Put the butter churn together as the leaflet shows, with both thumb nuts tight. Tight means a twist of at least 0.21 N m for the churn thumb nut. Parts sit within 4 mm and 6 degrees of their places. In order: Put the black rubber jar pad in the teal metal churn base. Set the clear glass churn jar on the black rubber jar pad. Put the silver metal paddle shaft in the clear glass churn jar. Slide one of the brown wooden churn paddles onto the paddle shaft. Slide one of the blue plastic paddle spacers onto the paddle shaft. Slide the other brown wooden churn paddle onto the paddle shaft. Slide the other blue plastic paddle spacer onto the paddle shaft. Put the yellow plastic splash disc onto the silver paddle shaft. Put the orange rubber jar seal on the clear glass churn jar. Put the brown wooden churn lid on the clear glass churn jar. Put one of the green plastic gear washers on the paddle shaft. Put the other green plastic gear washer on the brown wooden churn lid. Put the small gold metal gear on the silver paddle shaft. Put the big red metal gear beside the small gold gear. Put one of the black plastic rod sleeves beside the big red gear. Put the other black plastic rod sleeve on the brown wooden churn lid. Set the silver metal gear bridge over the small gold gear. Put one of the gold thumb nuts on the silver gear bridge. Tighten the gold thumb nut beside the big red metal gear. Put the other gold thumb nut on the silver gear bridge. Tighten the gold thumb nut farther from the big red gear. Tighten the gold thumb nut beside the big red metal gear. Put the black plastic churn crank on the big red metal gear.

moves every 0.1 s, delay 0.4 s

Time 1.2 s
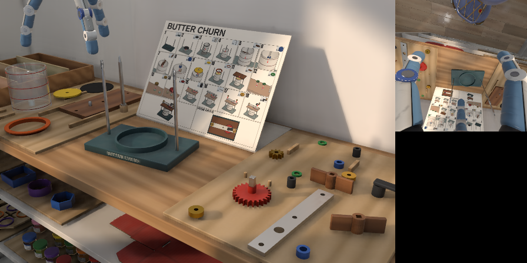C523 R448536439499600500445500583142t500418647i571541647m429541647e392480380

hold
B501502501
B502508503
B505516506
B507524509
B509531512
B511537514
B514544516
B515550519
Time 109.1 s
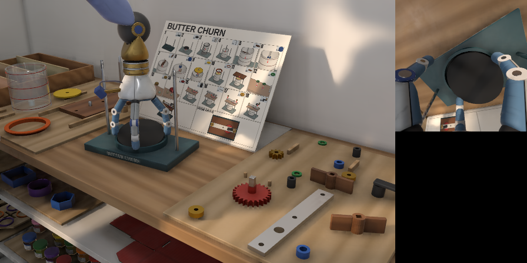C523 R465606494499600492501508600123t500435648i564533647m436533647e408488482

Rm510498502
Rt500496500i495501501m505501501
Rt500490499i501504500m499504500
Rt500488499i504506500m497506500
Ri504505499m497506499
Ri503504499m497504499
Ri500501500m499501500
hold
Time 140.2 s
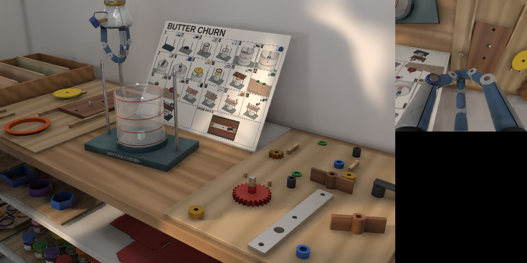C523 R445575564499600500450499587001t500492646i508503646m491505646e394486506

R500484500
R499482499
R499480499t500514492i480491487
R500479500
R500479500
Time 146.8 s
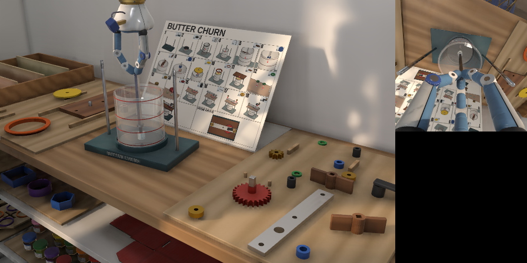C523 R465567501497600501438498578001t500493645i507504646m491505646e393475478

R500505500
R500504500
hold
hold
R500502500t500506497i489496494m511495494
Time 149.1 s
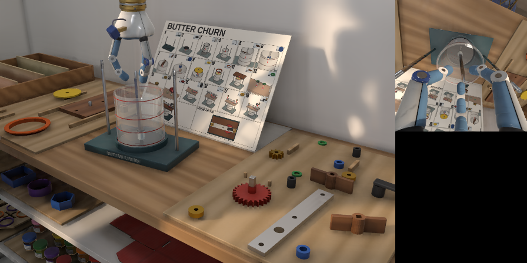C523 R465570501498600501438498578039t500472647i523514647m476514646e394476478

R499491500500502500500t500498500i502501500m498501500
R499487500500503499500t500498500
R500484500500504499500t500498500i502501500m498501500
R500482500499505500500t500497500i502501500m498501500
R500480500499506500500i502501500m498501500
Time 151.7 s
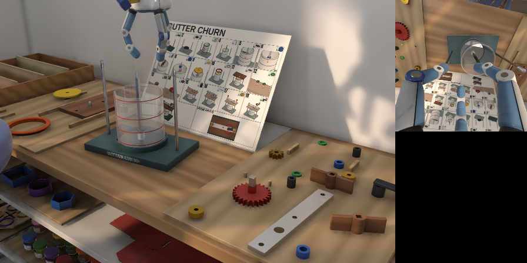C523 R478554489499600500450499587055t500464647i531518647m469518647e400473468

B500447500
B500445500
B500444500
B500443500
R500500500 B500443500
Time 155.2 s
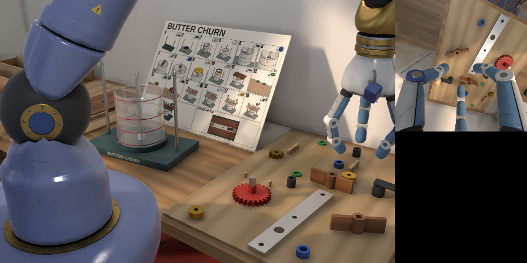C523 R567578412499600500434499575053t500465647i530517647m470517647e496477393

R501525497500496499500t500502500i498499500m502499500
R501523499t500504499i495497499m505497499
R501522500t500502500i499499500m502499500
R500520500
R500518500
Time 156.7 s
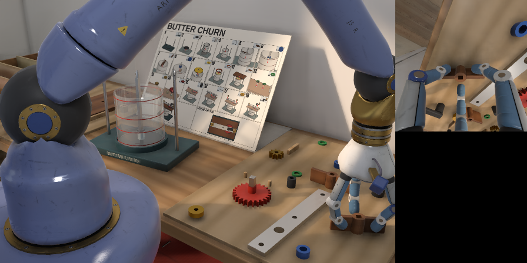C523 R569610409499600499422500563046t500469647i527515647m473515646e512491393

Rt500506500i496498500m504498500
Rt500506500i496498500m504498500
Rt500506500i496498500m504498500
Rt500506500i496498500m504498500
Rt500506500i496498500m504497500
Rt500506500i496498500m504497500
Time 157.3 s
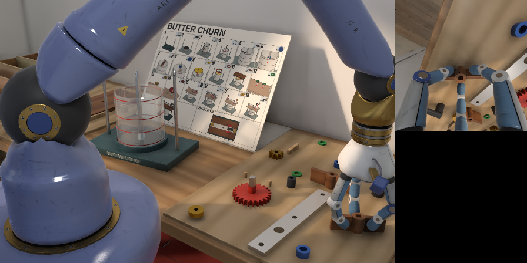C523 R569610409499600499422500563035t500476647i523513647m478513646e512491393

R500499500t500506500i496497500m504497500
R500495500t500501500i496497500m500499500
R500489500i496497500m500500499
R500484499i495498500
R500480499t500500499i495498499
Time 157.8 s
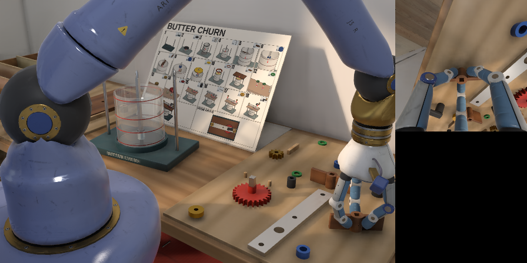C523 R569610409499600499422500563022t500484647i518511647m482510647e512491393

R500476501t500505498i496498498m505497498
R498473502t500509496i493496495m510494496
R494471506500502500500t500512495i488493493m515491493
R488470510500503500500t500512495i488493493m515491493
R481472516500505500500t500510495i489494494m514492493
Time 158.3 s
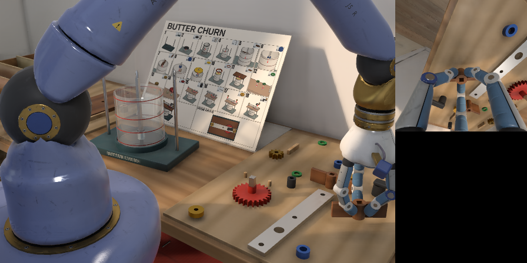C523 R569602409499600500422500563019t500484647i513507647m481511647e509488392

R476474521500506501500t500510495i488494494m515491493
R473475523500507501500
R473476523500507500500
R472476523500506501500m514490492
R472476524500506501500
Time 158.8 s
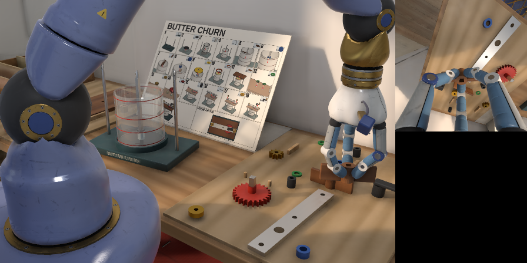C523 R564588413500600500425500567015t500487646i513507646m483511646e499479393

R472475524500507501500
R472475524500507501500
R473476524500507501500
R473476524500507501500
R472477524500506501500
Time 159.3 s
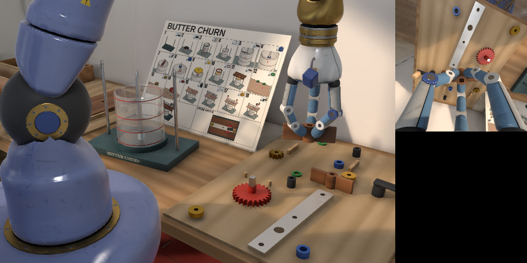C523 R548574428500600500435500576015t500487646i512507646m483510647e485472395

R471478524500506500500
R471480525500507500500
R470483525500506501500
R470486525500504501500
R470488526501503501500
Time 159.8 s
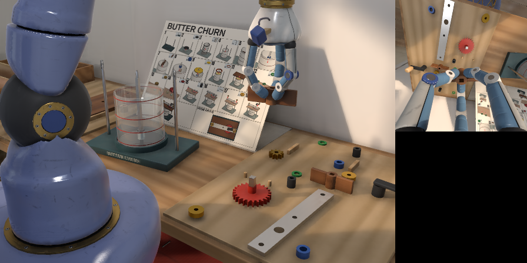C523 R533560441500600500446500584015t500487646i512507646m483510647e473467396

R469491527i490495494m513491493
R469494528t499507497i492497496m510493495
R468496528t499507497
R468499528500500500500t499507497m511492495
R467500528m512492494
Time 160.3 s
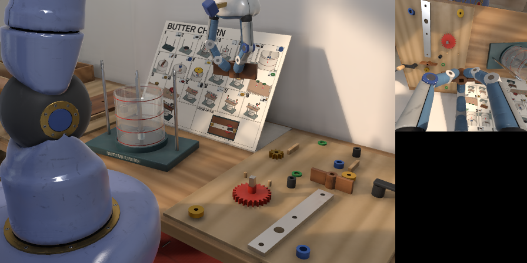C523 R518553454500600500453500588015t500487646i512507646m482510647e466466396

R467499529
R467499529
R468500528
R467500528
R467499528
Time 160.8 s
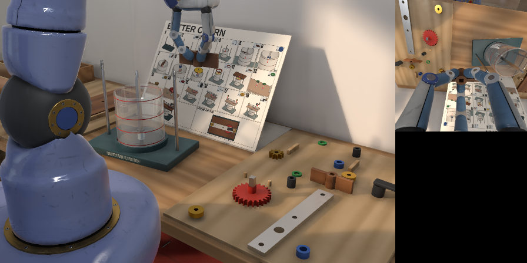C523 R499551471500600500454500589016t500487647i512507646m482510647e465466401

R467499528t499507497i493496497
R468500528
R469500527
R472501525t499508496i492496496m514492493
R477505519t499507497i493497497m513493494
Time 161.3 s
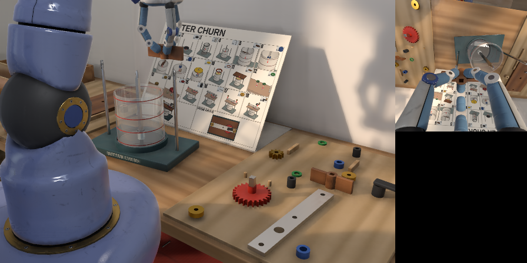C523 R481551487500600499454500589016t500487647i512507646m482510647e465469409

R484509513t499508496i493497496m513492493
R492512506t499507497i493497497m512492494
R497514502t499507497
R499514500
R500511500
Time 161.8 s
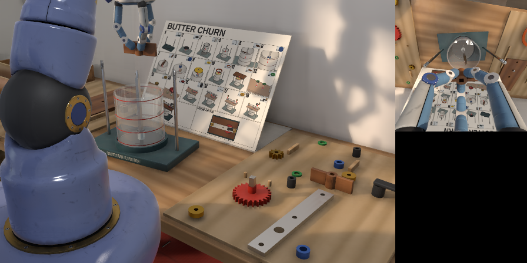C523 R467552500500600499454500589016t500487647i513507646m483510647e465474421

hold
R500501500
hold
hold
R500502499
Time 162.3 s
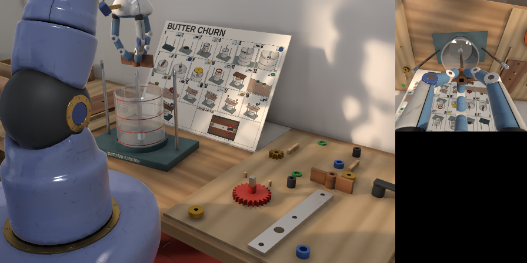C523 R465559502499600500454500589016t500487647i513507646m483510647e465475424

R499504499
R499505499
R500505499
R500506499
R500506499
R500505498
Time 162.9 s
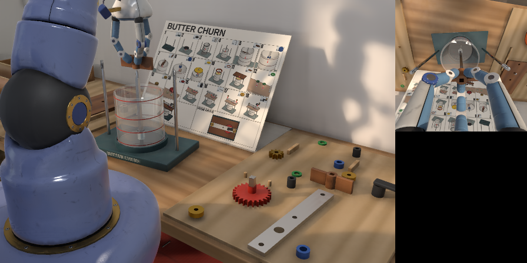C523 R465560501499600500454500589016t500487647i513507646m483510647e465475424

R501504497
R501504497
R501504496
R500505497
R500505498
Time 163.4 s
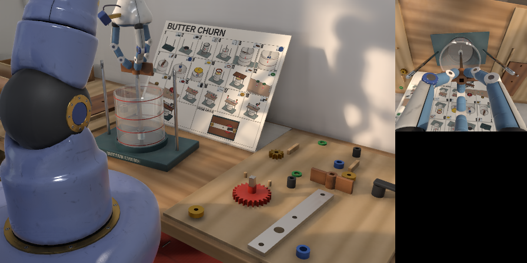C523 R465563501499600500454500589016t500487647i513507646m483510647e465475424

R500505499
R500505500
R500505500
R500505500
hold
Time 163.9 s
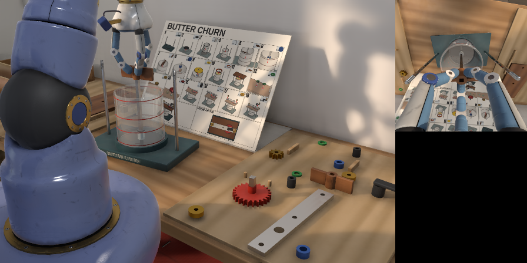C523 R465566499499600500454500589016t500487647i513507646m483510647e465475424

hold
hold
R500504500
R500509500
R500513500
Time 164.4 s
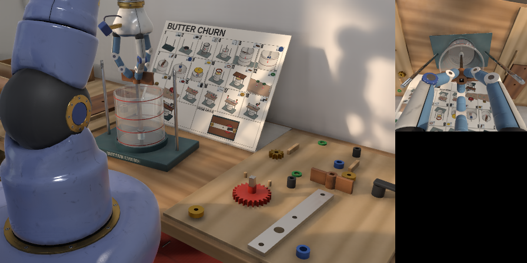C523 R465568499499600500454500589016t500487647i513507646m483510647e466476424

R500515499
R500516499
R500516500t499507496i493498497m513491493
R500516500
R500515499
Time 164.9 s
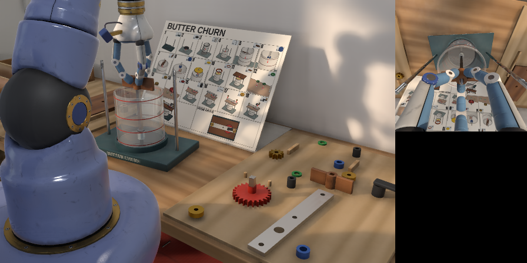C523 R465573499499600500454500589016t500487647i513507646m483510647e466477426

R500511500
R500508500
R500505500
hold
hold
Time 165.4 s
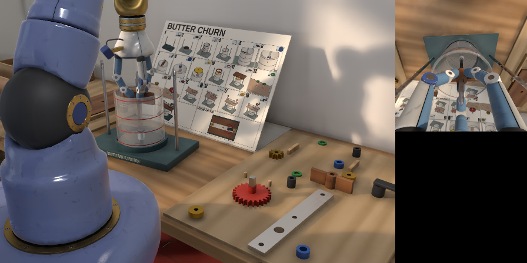C523 R465581499499600500454500589016t500487646i513507646m483510646e467479429

hold
Rt500504499i496499499m506496497
Rt500499500i499500500m501500500
Ri501500500m499500500
Rt500498500i501501500m499501500
Rt500498500i502501500m498501500
Rt500497500i503502500
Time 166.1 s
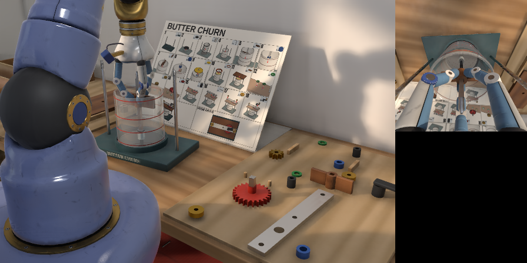C523 R465583499499600500454500589016t500487646i513507646m483510646e467479430

Rt500493500i506504500m495503500
Rt500493500m497502500
Rm499501500
Rm502499500
hold
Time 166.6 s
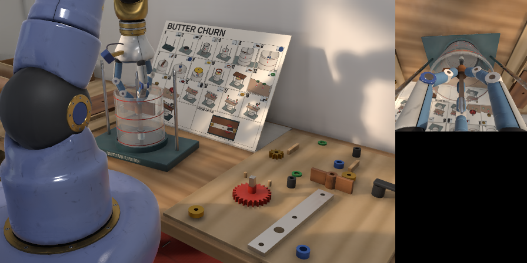C523 R465583499499600500454500589022t500483647i515508647m480511647e467479430

hold
hold
hold
R500495500
R500489500
R500484500
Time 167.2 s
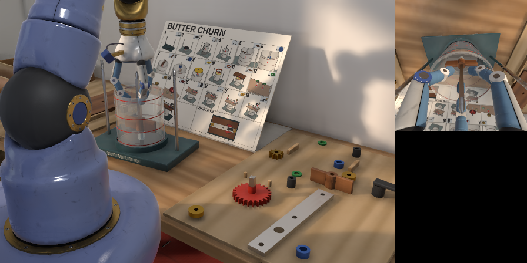C523 R465583499499600500454500589031t500476647i520512647m479512647e467479430

R501480501
R501474501
R500471500
R500471501
R500472501
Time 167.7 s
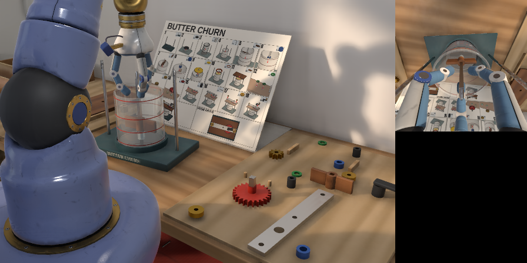C523 R465578499499600500454500589031t500476647i520512647m479512647e467478428

R501476500
R500480500
R500486500
R500490501
R501494500
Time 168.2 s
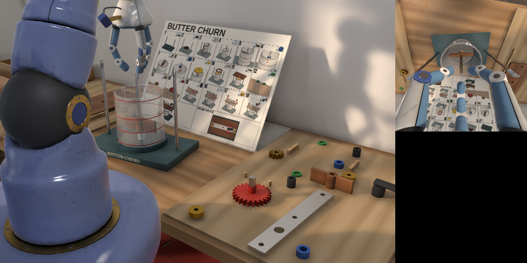C523 R465563500499600500454499589031t500476647i520512647m479512647e465475423

hold
R500500500
hold
hold
hold
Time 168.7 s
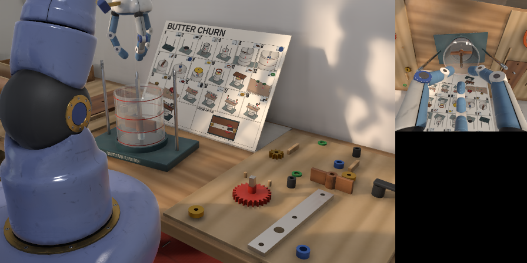C523 R465557500499600500454500589031t500476647i520512647m479512647e465474422

R503500496
R507500491
R511499485
R514499481
R518499477
R521499473
R524499467
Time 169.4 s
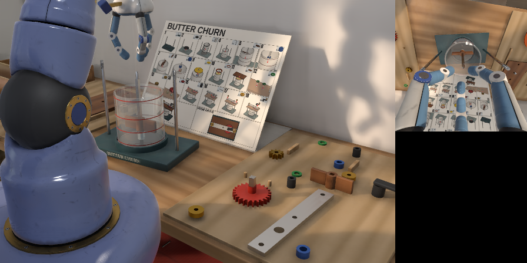C523 R467557498499600500454500589031t500476647i520512647m479512647e465473420

R527500464
R529502462
R529505462
R528509462
R528512463t500499500i501500500m499500500
